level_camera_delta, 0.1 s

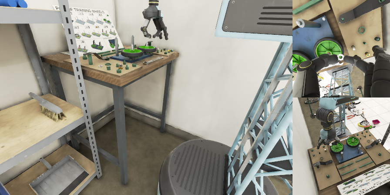R 41 100 991, 0 100 0, 82 0 57, 14, tips 0 -21 158, 30 101 174, 0 16 160, -30 101 173. Base. Camera 1012, 2 49 87, 100 -3 0

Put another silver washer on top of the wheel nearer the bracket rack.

R490499489500483500486t500502499i500500500m500496498r500500500
